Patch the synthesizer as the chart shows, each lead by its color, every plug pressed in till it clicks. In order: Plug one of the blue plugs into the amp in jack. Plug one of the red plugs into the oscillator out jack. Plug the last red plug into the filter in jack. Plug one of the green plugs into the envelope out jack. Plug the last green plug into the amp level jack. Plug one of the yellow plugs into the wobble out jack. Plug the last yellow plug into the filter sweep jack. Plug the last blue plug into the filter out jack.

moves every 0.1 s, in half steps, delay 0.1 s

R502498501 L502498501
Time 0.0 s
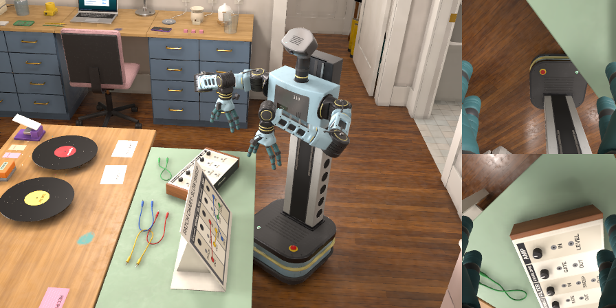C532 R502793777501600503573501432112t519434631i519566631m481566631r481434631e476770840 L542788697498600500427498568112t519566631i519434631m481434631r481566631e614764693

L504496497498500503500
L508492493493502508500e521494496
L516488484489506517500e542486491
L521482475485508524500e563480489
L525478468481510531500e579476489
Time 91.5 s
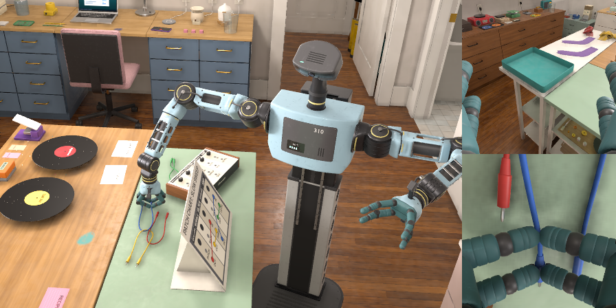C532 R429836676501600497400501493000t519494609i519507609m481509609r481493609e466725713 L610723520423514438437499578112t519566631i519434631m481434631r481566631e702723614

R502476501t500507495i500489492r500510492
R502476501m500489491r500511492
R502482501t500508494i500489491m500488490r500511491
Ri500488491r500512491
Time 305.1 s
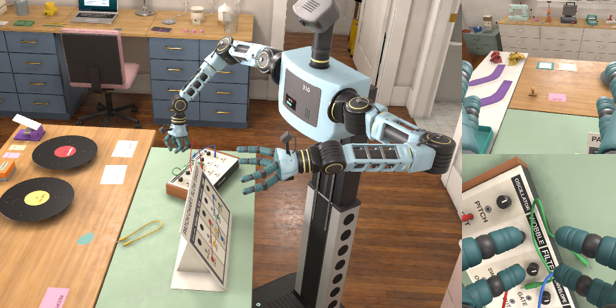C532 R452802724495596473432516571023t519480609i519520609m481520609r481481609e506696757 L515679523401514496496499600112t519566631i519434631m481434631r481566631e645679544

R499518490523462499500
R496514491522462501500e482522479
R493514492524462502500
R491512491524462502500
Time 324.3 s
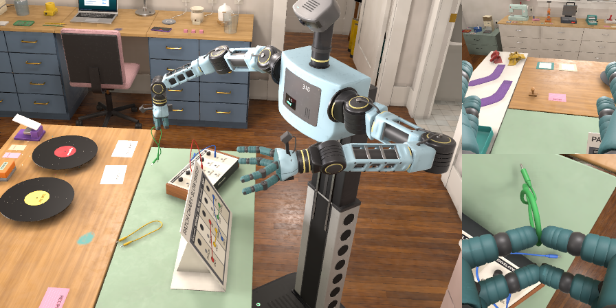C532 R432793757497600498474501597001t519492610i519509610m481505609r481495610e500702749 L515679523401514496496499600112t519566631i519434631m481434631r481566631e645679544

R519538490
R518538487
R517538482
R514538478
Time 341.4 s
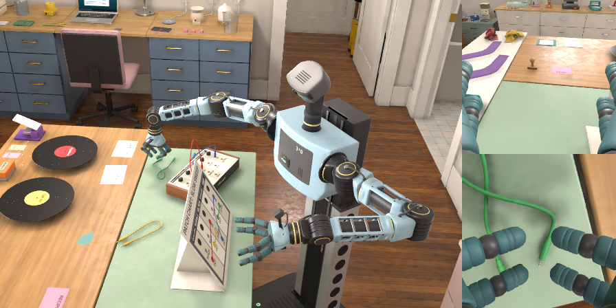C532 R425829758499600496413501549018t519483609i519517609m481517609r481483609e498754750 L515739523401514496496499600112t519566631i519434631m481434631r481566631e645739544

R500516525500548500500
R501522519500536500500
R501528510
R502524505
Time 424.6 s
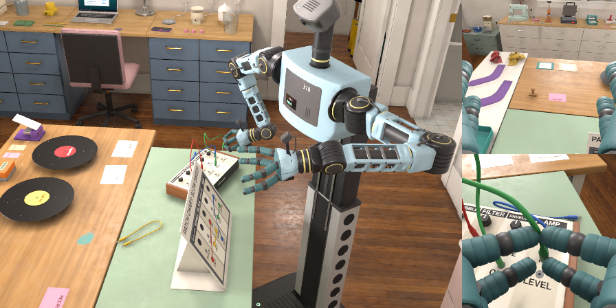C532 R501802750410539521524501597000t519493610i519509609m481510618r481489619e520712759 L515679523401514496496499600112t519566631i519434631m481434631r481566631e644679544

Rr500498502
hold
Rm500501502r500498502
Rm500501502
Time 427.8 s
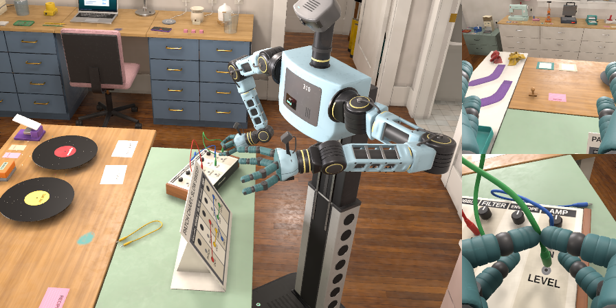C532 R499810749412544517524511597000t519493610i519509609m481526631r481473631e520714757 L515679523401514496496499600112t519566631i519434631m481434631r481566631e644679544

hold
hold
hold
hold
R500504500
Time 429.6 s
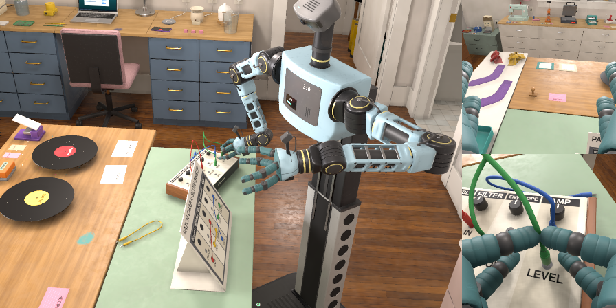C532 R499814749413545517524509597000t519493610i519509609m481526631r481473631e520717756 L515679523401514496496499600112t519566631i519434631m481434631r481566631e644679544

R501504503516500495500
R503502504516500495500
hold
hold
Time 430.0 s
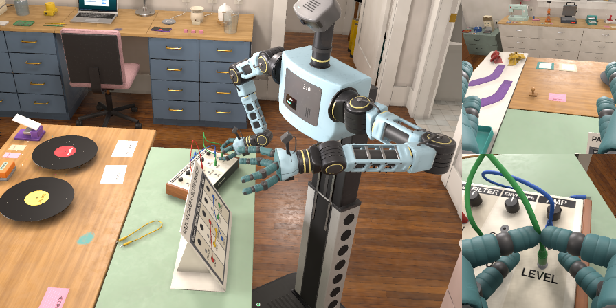C532 R499815750414546521524500597000t519494610i519509609m481526631r481473631e520718756 L515679523401514496496499600112t519566631i519434631m481434631r481566631e644679544

hold
hold
hold
Rm500495502r500505502
Rm500489498r500511498
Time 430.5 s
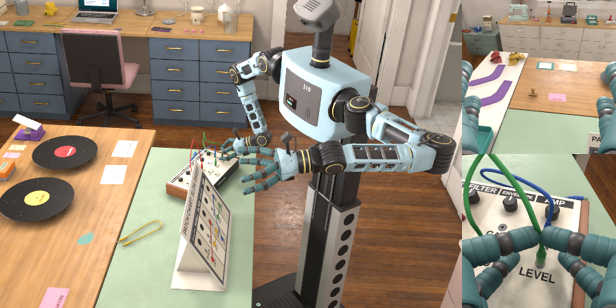C532 R499815750414546522524499597000t519494610i519509609m481526631r481474631e520718756 L515679523401514496496499600112t519566631i519434631m481434631r481566631e644679544

Rm500488497r500512497
Rm500488497r500512497
Rm500490497r500510497
Rm500491498r500509498
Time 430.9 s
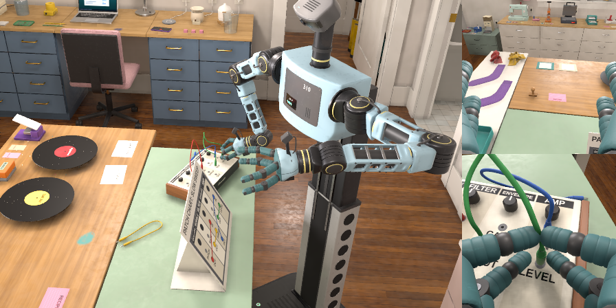C532 R499815750414546522524499597000t519493610i519509609m481513629r481488629e520718756 L515679523401514496496499600112t519566631i519434631m481434631r481566631e644679544

Rm500491497r500509497
Rm500490496r500509497
Rr500509496
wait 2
R499504502
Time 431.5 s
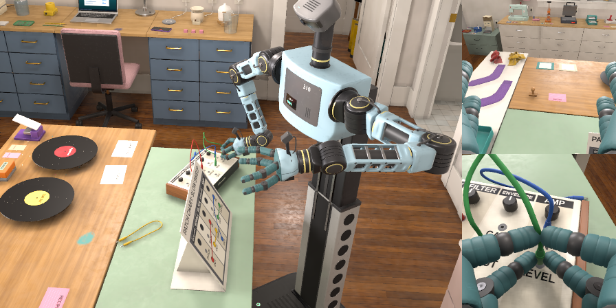C532 R499815750414546522524499597000t519493610i519509609m481511629r481491628e520718756 L515679523401514496496499600112t519566631i519434631m481434631r481566631e644679544

R499508502
R499512502
R500514500
R502514501
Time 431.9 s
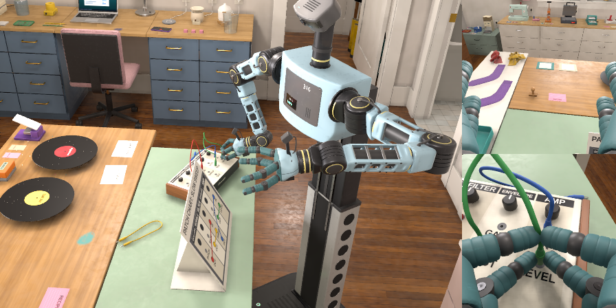C532 R499816750414546522524499597000t519493610i519509609m481511629r481491628e521719755 L515679523401514496496499600112t519566631i519434631m481434631r481566631e644679544

R501514503
R501512503
hold
hold
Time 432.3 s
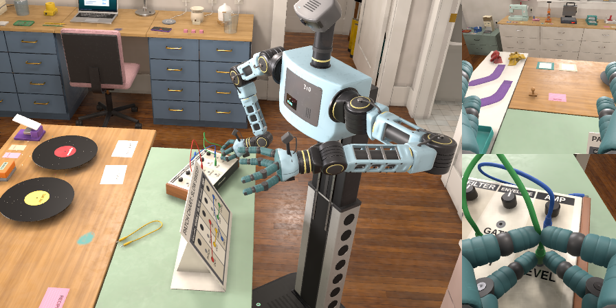C532 R499817750414546522524498597000t519494610i519509609m481511628r481491628e521720755 L516679523401514496496499600112t519566631i519434631m481434631r481566631e644679544

hold
hold
R500508500
hold
R499508502
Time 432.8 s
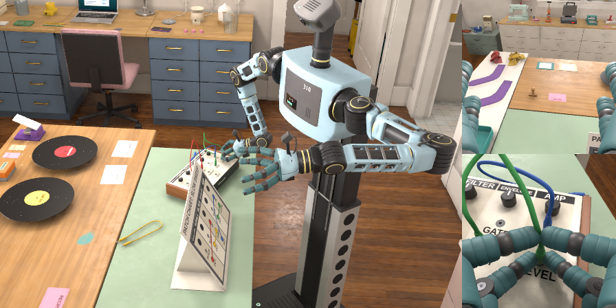C532 R499817750414546522524498597000t519494609i519509609m481511628r481491628e521720755 L515679523401514496496499600112t519566631i519434631m481434631r481566631e644679544

hold
R499506502
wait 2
R499502502
R499500502
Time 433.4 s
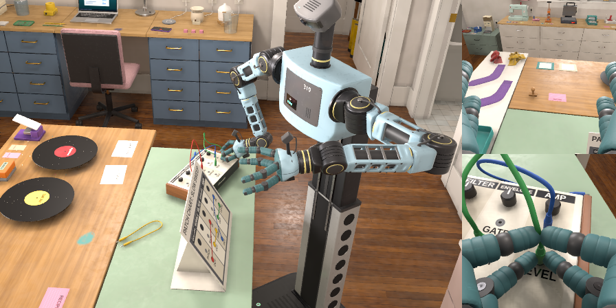C532 R499818750414546522524498597000t519494609i519509609m481511628r481491628e521720755 L516679523401514496496499600112t519566631i519434631m481434631r481566631e644679544

R499496502
R500494500
hold
hold
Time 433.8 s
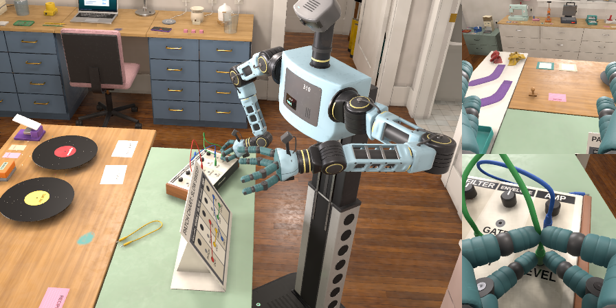C532 R499817750414546522524499597000t519494609i519509609m481511629r481491628e521719755 L515679523401514496496499600112t519566631i519434631m481434631r481566631e644679544

hold
hold
Rt500482500i500519500m500509483r500488484
Rt500475498i500523499m500517472r500480475
Rt500477498i500522499m500520474r500478478
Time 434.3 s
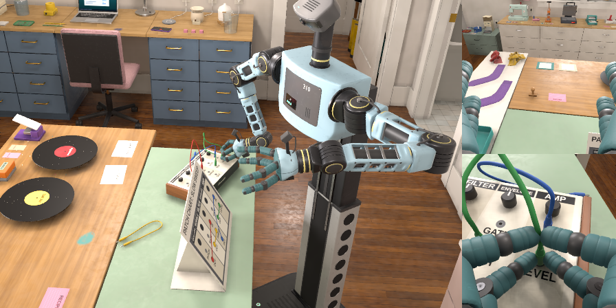C532 R499817750414546522524499597025t519479609i519521609m481518615r481483616e521719755 L515679523401514496496499600112t519566631i519434631m481434631r481566631e644679544

Rt500494500i500507500m500510491r500490491
Rt500499501i500501500m500502502r500499500
Ri500501501m500504505r500497504
Ri500500501m500503504
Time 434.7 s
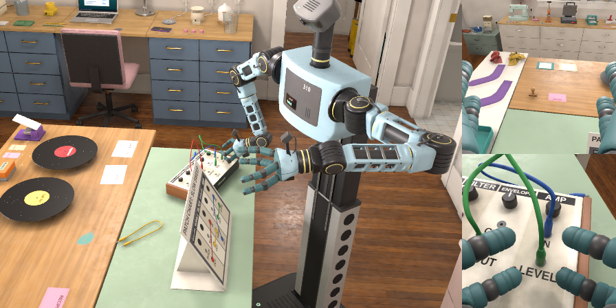C532 R499817750414546522524499597033t519475609i519525609m481523607r481477607e521719755 L515679523401514496496499600112t519566631i519434631m481434631r481566631e644679544

hold
hold
R514494496498502503500
R526486489496504507500
R543470488498504503500
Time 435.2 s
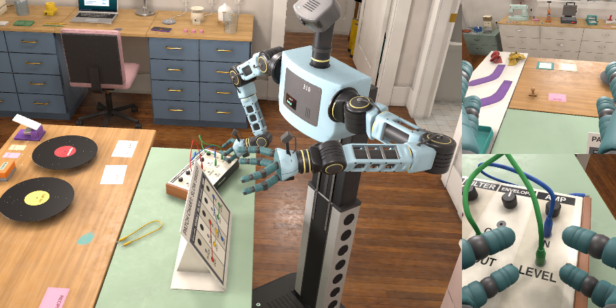C532 R500816749413545522525500597033t519475609i519525610m481525609r481475609e521719755 L515679523401514496496499600112t519566631i519434631m481434631r481566631e644679544

R551458490502500497500
R544454499507492483500
R532456509511486472500
R521460516514482462500
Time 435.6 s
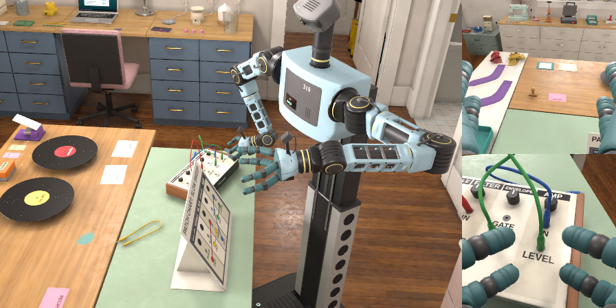C532 R507810749416550522523496597033t519475609i519525610m481525609r481475609e521715758 L515679523401514496496499600112t519566631i519434631m481434631r481566631e644679544

R514462519515480460500
R512460520514480458500
R512456520514478458500
R511452517514478458500
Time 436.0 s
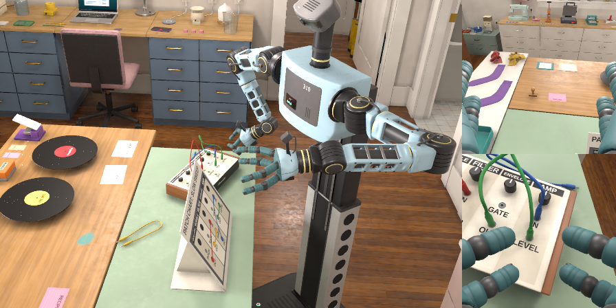C532 R509805751425563519512486598033t519475609i519525610m481525609r481475609e516701762 L515679523401514496496499600112t519566631i519434631m481434631r481566631e644679544

R510448515512476458500
R508446514511474460500
R502442513511472460500
R495442513511470463500
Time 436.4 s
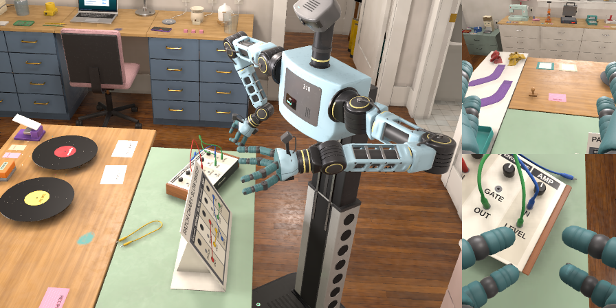C532 R511798753438577515496478597033t519475609i519525610m481525609r481475609e513684763 L515679523401514496496499600112t519566631i519434631m481434631r481566631e644679544

R485440515510468465500e501378487
R475442516511464467500
R464444516509462471500
R455450516508460473500
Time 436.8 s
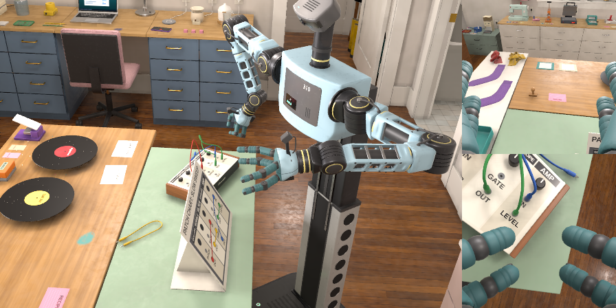C532 R509789755452587511475474593033t519475609i519525610m481525609r481475609e513666761 L515679523401514496496499600112t519566631i519434631m481434631r481566631e644679544

R448454515505458475500
R446460511504456477500
R444466510504456477500
R446472507504456477500
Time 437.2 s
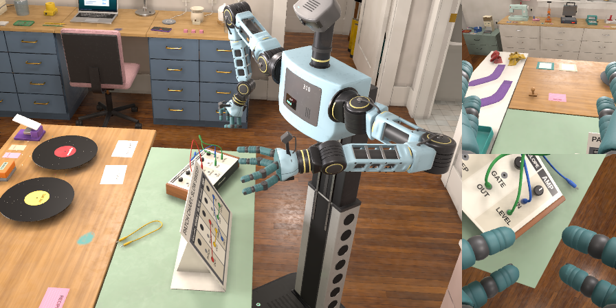C532 R502782757462592504452476584033t519475609i519525610m481525609r481475609e514653756 L515679523401514496496499600112t519566631i519434631m481434631r481566631e644679544

R447476505503456479500
R449480501503454479500
R450482500502454480500
R451486498503454481500
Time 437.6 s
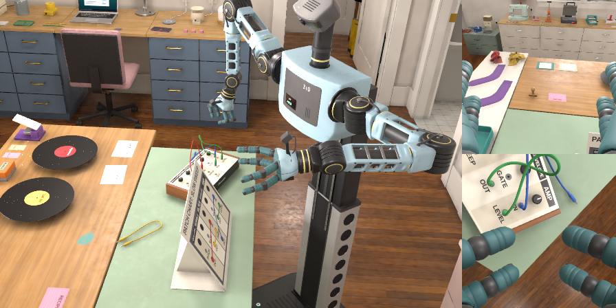C532 R494779758473596498431482570033t519475609i519525610m481525609r481475609e514649753 L515679523401514496496499600112t519566631i519434631m481434631r481566631e644679544

R449488497503454483500
R450490495502454485500
R449490492502452485500
R451492493502452488500
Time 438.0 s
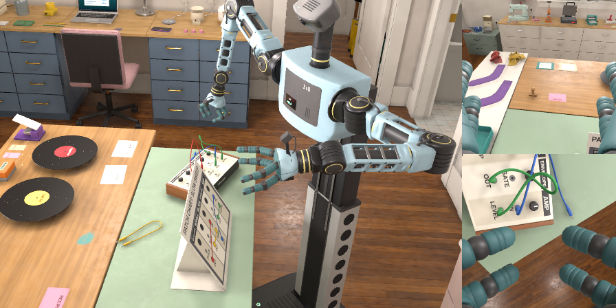C532 R486777757483598494415488551033t519475609i519525610m481525609r481475609e517649755 L515679523401514496496499600112t519566631i519434631m481434631r481566631e644679544

R451492493501452489500
R452494492500452491500
R453494490502452492500
R454496488502452492500
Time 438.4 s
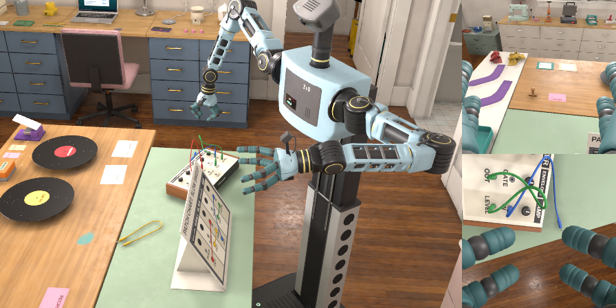C532 R479776756491599491404494527033t519475609i519525610m481525609r481475609e518653758 L515679523401514496496499600112t519566631i519434631m481434631r481566631e644679544

R454496488503452495500
R454496488502450497500
R454496488502450497500
R454496488503450499500
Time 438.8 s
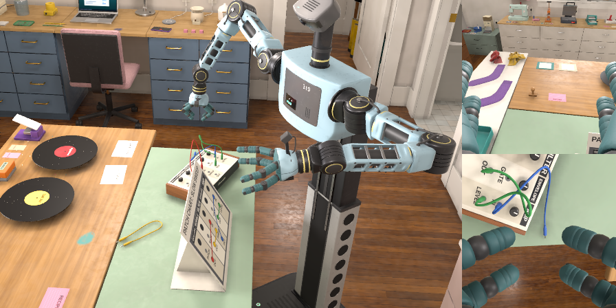C532 R471776754497600491400497501033t519475609i519525610m481525609r481475609e517658760 L515679523401514496496499600112t519566631i519434631m481434631r481566631e644679544

R457498487503452499500
R458500486503452499500
R459500484503452499500
R460502482503450499500
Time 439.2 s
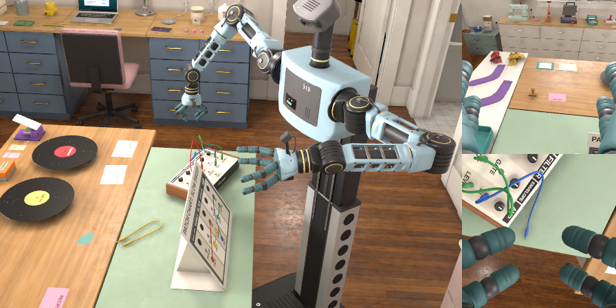C532 R464776752500600492403498476033t519475609i519525610m481525609r481475609e515663761 L515679523401514496496499600112t519566631i519434631m481434631r481566631e644679544

R460502482502450501500
R461502480502450501500
R461502480502450501500
R462504479502452501500
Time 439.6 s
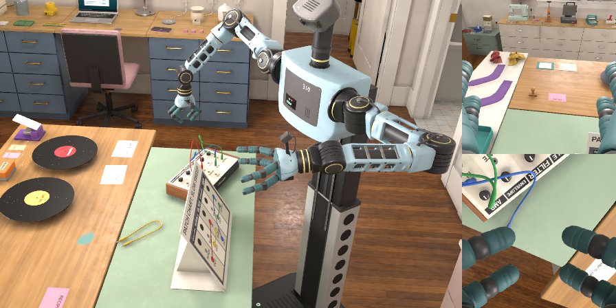C532 R458776749502600493413499451033t519475609i519525610m481525609r481475609e513669761 L515679523401514496496499600112t519566631i519434631m481434631r481566631e645679544

R462504479502452501500
R461504476501452503500
R462504477503450504500
R462504477503450502500
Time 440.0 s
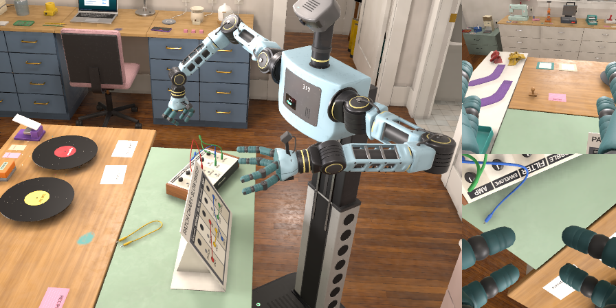C532 R451777745504600495428499430033t519475609i519525610m481525609r481475609e511676761 L515679523401514496496499600112t519566631i519434631m481434631r481566631e645679544

R462502477503450502500
R461502476503452502500
R462502479505452503500
R468502480505458503500
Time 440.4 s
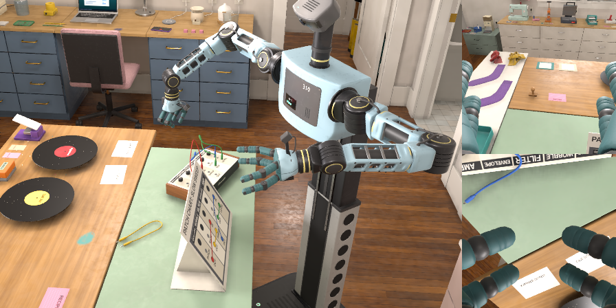C532 R445778742504600497449500414033t519475609i519525610m481525609r481475609e508683760 L515679523401514496496499600112t519566631i519434631m481434631r481566631e645679544

R475500484503466502500
R485498490503478502500
hold
R498498499
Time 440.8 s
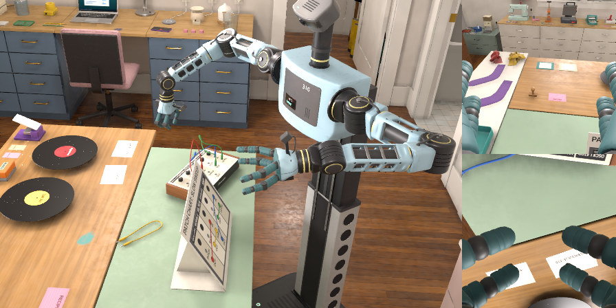C532 R441778739504600500465501406033t519475609i519525610m481525609r481475609e507687759 L515679523401514496496499600112t519566631i519434631m481434631r481566631e645679544

hold
hold
hold
B500500503
B501501513
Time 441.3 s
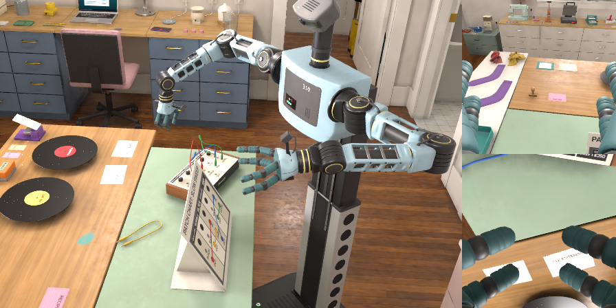C532 R440778739503600500466502406033t519475609i519525610m481525609r481475609e506688758 L515679523401514496496499600112t519566631i519434631m481434631r481566631e645679544

B503502527
B504504542
B505505555
B506506566
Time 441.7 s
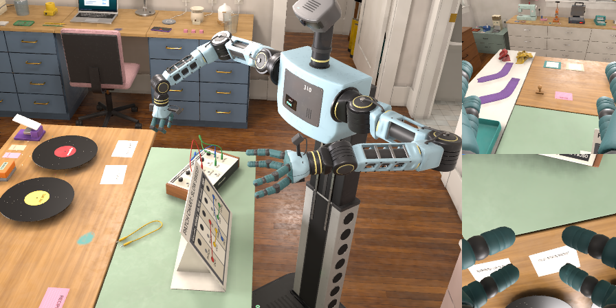C532 R434778724503600500474501403033t519475609i519525610m481525609r481475609e496688747 L527679516402514488487500599112t519566631i519434631m481434631r481566631e657679548

B506506573
B507507577
B507507578
B507506576
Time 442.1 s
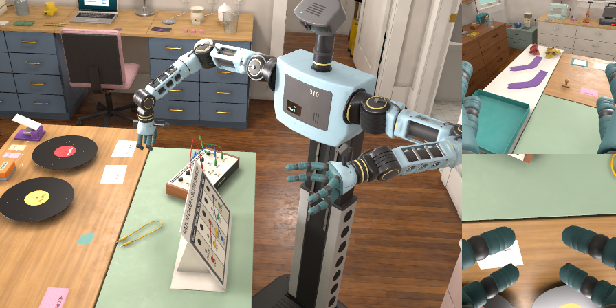C532 R423778686503600501495501400033t519475609i519525610m481525609r481475609e479688720 L558679501406514467467499594112t519566631i519434631m481434631r481566631e678679561

B506506570
B505505562
B504504551
B503503539
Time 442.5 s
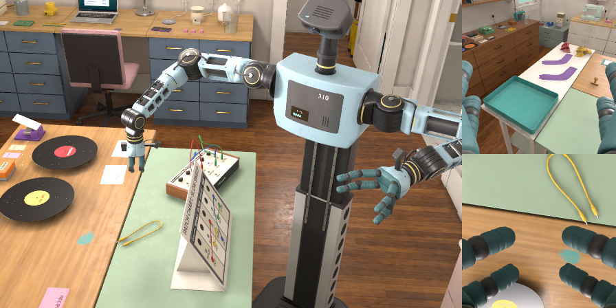C532 R421778650503600502514502401033t519475609i519525610m481525609r481475609e469688696 L588679494414514450450499586112t519566631i519434631m481434631r481566631e694679575

B502502524
hold
hold
hold
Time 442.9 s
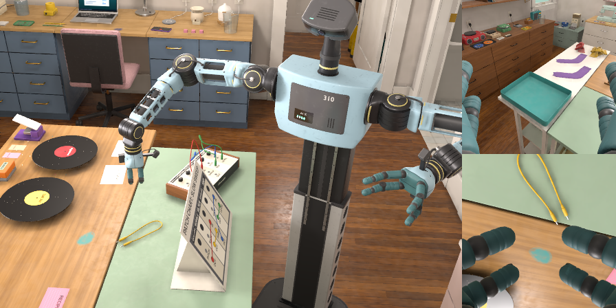C532 R422778639503600502520502402033t519475609i519525610m481525609r481475609e468687690 L598679493417514445445499583112t519566631i519434631m481434631r481566631e698679579

hold
hold
hold
hold
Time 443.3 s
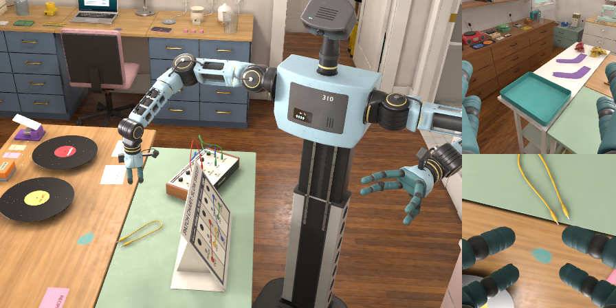C532 R421778639503600502520501402033t519475609i519525610m481525609r481475609e468688690 L598679494417514445445499583112t519566631i519434631m481434631r481566631e697679579

hold
hold
R497502498500494500500t500505500i500496499m500495500r500505500
R492508493500488500500
R485514485500478500500t500505500i500495500m500495500r500505500
